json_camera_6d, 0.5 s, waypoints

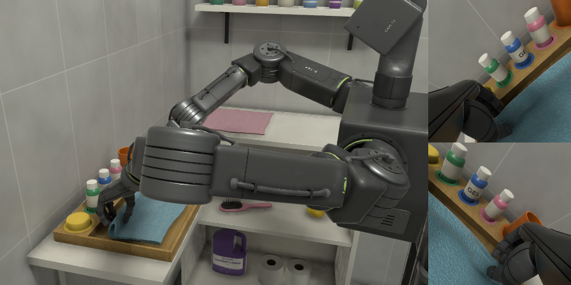R -163 90 1069, -2 92 39, -97 -11 21, 13, tips 13 26 104, 18 52 106, 3 51 105, -11 52 103, -25 55 93. L -212 169 880, -2 92 39, 97 11 -21, 14, tips 12 -26 104, 18 -52 106, 3 -53 105, -11 -51 102, -24 -52 92. Base. Camera 538, 2 -92 -39
{"right": {"position": [-0.163, 0.090, 1.069], "rotation": [-0.232, 0.373, -0.898, -0.972, -0.106, 0.208], "gripper": 0.013, "thumb": [0.013, 0.026, 0.104], "index": [0.018, 0.052, 0.106], "middle": [0.003, 0.051, 0.105], "ring": [-0.011, 0.052, 0.103], "little": [-0.025, 0.055, 0.093]}, "left": {"position": [-0.212, 0.169, 0.880], "rotation": [0.236, -0.379, 0.895, 0.972, 0.107, -0.211], "gripper": 0.014, "thumb": [0.012, -0.026, 0.104], "index": [0.018, -0.052, 0.106], "middle": [0.003, -0.053, 0.105], "ring": [-0.011, -0.051, 0.102], "little": [-0.024, -0.052, 0.092]}, "base": [0.000, 0.000, 0.000]}

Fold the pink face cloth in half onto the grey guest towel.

{"right": {"position": [-0.145, 0.022, 1.029], "rotation": [-0.311, 0.363, -0.878, -0.950, -0.137, 0.280], "gripper": 0.026, "thumb": [0.013, 0.019, 0.104], "index": [0.018, 0.058, 0.105], "middle": [0.004, 0.059, 0.105], "ring": [-0.010, 0.059, 0.102], "little": [-0.023, 0.060, 0.092]}, "left": {"position": [-0.208, 0.093, 0.856], "rotation": [0.309, -0.367, 0.877, 0.951, 0.137, -0.278], "gripper": 0.025, "thumb": [0.013, -0.020, 0.104], "index": [0.018, -0.059, 0.105], "middle": [0.003, -0.059, 0.105], "ring": [-0.010, -0.058, 0.102], "little": [-0.023, -0.060, 0.091]}, "base": [0.000, 0.000, 0.001]}
